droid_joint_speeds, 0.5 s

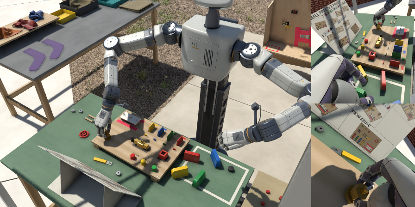R joints 67 57 -89 95 46 -47 53, 605 -296 918, 0 0 -100, 100 5 0, 20, tips 13 29 124, 24 65 125, 6 64 124, -10 42 56, -22 42 51. L joints 62 73 -59 95 124 -74 -24, 469 301 1100, -38 -32 -87, -65 76 0, 14, tips 15 -26 125, 15 -67 126, 7 -43 74, -10 -40 66, -21 -39 59. Torso joints 788. Base. Camera 1294 532 2013, -61 -44 -65, -57 82 -3

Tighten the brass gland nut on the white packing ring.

[-0.10, -0.54, 0.24, -0.29, -0.23, -1.44, 1.67, 0.95, 0.000, 0.000, 0.000, 0.000, 0.000, 0.000, 0.000, 0.000, 0.000, 0.000, 0.000, 0.000, 0.000, 0.000, 0.000, 0.00, -0.01, 0.00, -0.01, 0.00, 0.00, 0.00, 0.86, 0.000, 0.000, 0.000, 0.000, 0.000, 0.000, 0.000, 0.000, 0.000, 0.000, 0.000, 0.000, 0.000, 0.000, 0.000, 0.000, 0.000, 0.000, 0.000]
